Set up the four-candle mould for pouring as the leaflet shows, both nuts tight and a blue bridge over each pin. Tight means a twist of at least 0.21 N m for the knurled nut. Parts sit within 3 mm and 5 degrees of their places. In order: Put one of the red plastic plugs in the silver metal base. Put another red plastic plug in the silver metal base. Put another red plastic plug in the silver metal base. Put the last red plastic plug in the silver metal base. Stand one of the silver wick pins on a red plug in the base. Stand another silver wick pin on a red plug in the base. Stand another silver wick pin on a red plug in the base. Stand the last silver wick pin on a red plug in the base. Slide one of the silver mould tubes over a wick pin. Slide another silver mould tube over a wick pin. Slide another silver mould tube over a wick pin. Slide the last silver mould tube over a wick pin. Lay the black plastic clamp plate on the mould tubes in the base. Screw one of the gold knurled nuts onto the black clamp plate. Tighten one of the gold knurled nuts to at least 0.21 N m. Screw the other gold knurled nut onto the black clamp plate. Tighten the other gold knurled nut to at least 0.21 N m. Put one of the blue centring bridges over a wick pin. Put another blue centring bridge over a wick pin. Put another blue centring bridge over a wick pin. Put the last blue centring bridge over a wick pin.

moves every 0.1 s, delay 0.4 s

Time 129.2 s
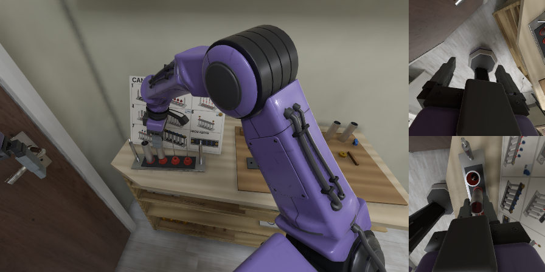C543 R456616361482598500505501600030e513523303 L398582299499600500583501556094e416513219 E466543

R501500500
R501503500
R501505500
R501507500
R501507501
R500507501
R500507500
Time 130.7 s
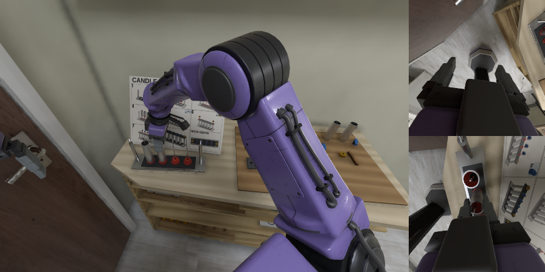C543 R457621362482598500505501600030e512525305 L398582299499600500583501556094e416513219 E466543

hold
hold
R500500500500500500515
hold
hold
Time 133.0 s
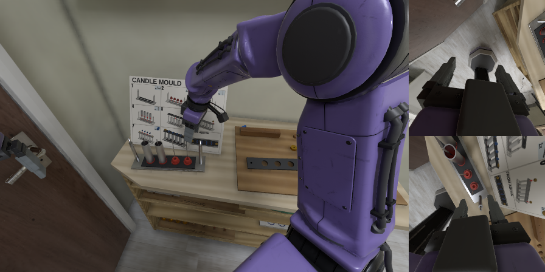C543 R494605362479597509541500591049e535508290 L398582299499600500583501556094e416513219 E466543

R577500511501523501500e502499498
R577499513501523500504e498501503
R577500515501523500500e491504510
R577500517502523500500e485507519
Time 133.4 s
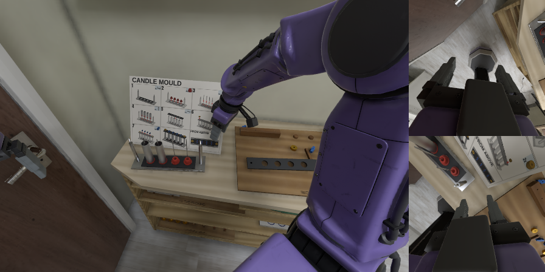C543 R517605364480597514562501578046e539506286 L398582299499600500583501556094e416513219 E466543

R577501518502523500500e483511526
R577500520502522500500e488513531
R577500521502522499500e501513533
R577499522503522499503e513512532
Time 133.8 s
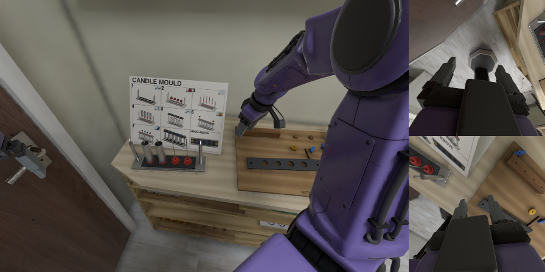C543 R541605369483597520580502560050e538507289 L398582299499600500583501556094e416513219 E466543

R577499521503523499500e522511531
R578499519502523499496e527512530
R578500519502523500500e530514530
R578501518502523499500
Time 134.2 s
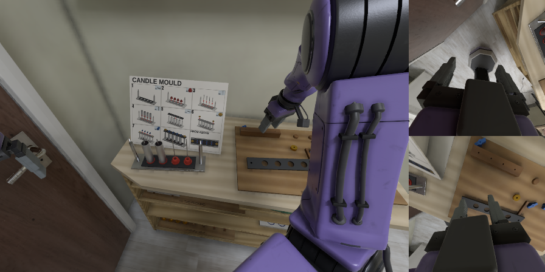C543 R565605375487596525592502540050e538511298 L398582299499600500583501556094e416513219 E466543

R576501518503523499500
R576501518502523499500
R576500519502523499500
R577501520502523499504e536529528
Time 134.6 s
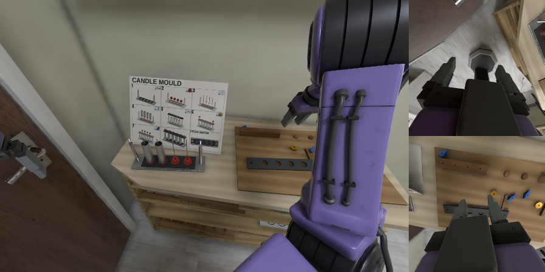C543 R589605381493595529599502516049e547515308 L398583299499600500583501556094e416513219 E466543

R577501521503523498500e537533527
R576503521503523498500e538537525
R573506521503522498497e541542523
R564510518502519498500
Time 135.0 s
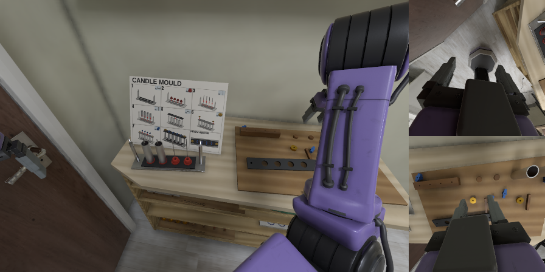C543 R612605387501595531600502492049e558522316 L398583299499600500583501556094e416513219 E466543

R547517514501514498500
R528519509
R513514505501504499500
R505507502
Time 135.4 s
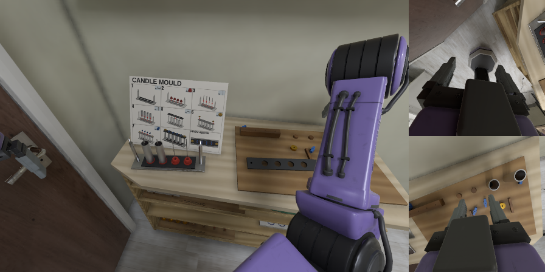C543 R636606394509594532595502468050e571534323 L398582299499600500583501556094e416513219 E466543

hold
hold
hold
hold
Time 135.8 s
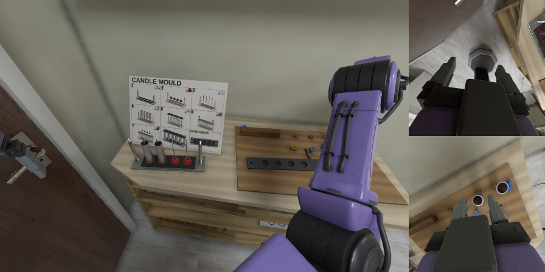C543 R645612397513594531591501459050e576540325 L398582299499600500583501556094e416513219 E466543

hold
hold
R498507499
R498514498
R498522498
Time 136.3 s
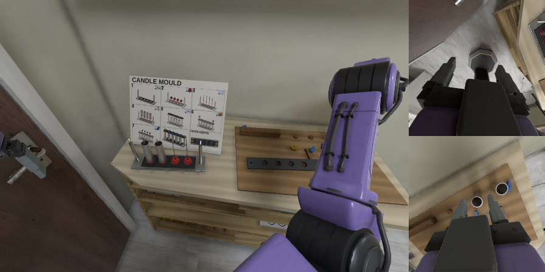C543 R645612397514594532591501459050e576540326 L398582299499600500583501556094e416513219 E466543

R499526499
R499526500
R500523500
R500515500
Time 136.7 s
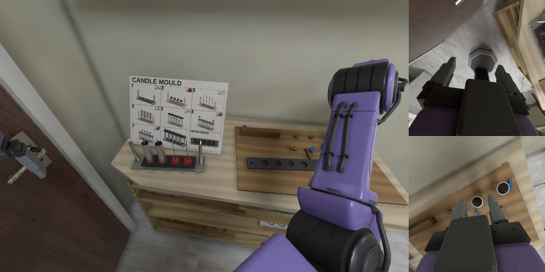C543 R645615397514594532591501459050e576541326 L398582299499600500583501556094e416513219 E466543

R500508499
hold
hold
hold
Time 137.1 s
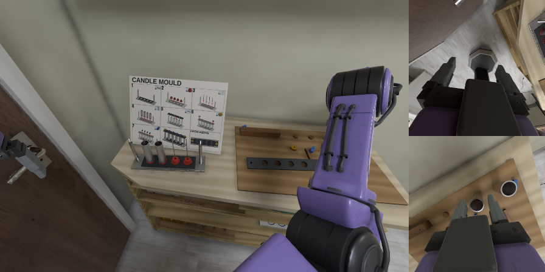C543 R645623396514594532591501459050e576544327 L398582299499600500583501556094e416513219 E466543

R500499500500500500460
R500499500500500500460
R500499500500500500460
hold
hold
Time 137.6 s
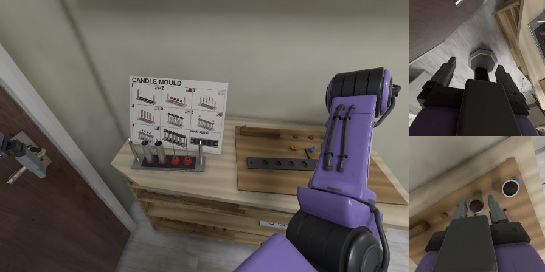C543 R645623396514594532591501459050e577544327 L398582299499600500583501556094e416513219 E466543

hold
R499488499
R496476499500499500500
R482464496500494500500
R466460493500489500500e473465488
R448465490500484500500
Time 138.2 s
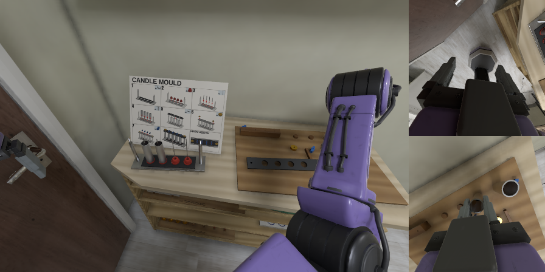C543 R645623396514594532591501459030e576544327 L398582299499600500583501556094e416513219 E466543

R436473488500480500500
R429480486500477500500
R426485486499476500500
R424487485499476500500e463468473
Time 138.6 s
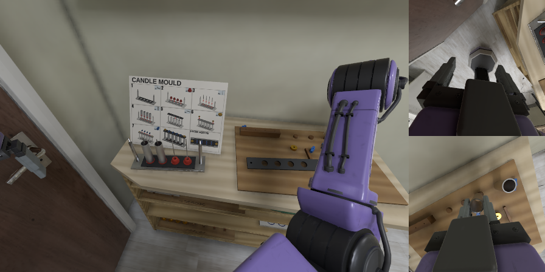C543 R638613395512594533594501465030e570534324 L398582299499600500583501556094e415513219 E466543

R423489484499476501500e464472472
R423490484499476501500e466475471
R424490484499476501500e470478470
R423491485499476500500e471481470
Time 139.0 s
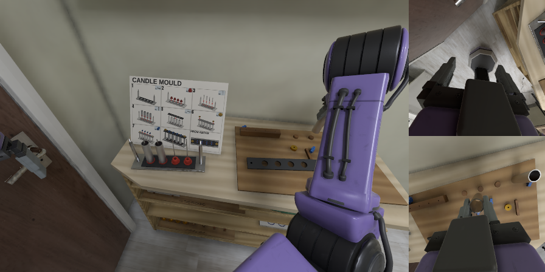C543 R617607391504593536599500488030e558522316 L398583299499600499583501556094e416513219 E466543

R423491485500475500500e472483470
R423490485500475500500e472486471
R423488485499475501500e467491474
R424487486499476501500e467493475
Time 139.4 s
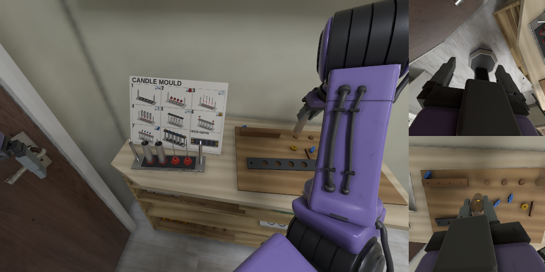C543 R593603387495594535599500513030e548514307 L398582299499600499583501556094e416513219 E466543

R425486487499476501500e470495475
R425487487500476501500e476495474
R425487485500475500500e480496474
R425487485500476500500e482496475
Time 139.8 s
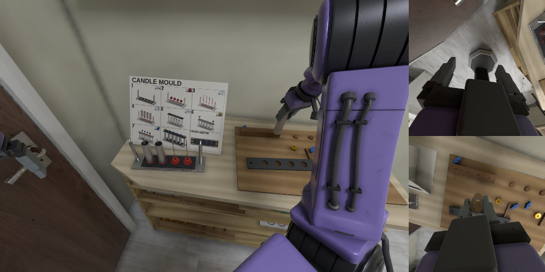C543 R569600382486594533592500539030e537511298 L398582299499600500583501556094e416513219 E466543

R425486484499476500500e484497477
R425485484499476501500e486498479
R426484485499476501500e488500482
R426484485500476501500e493499484
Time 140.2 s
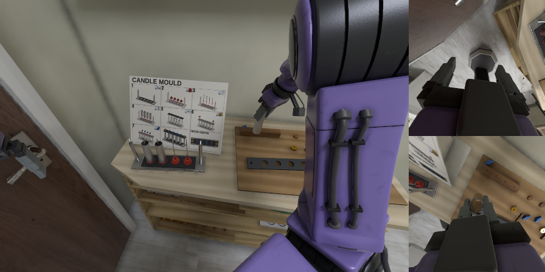C543 R546596378479594528579500561030e530509290 L398582299499600499583501556094e416513219 E466543

R427483484500476501500
R427482484500476501500
R428481485500476501500
R427480485500476500500
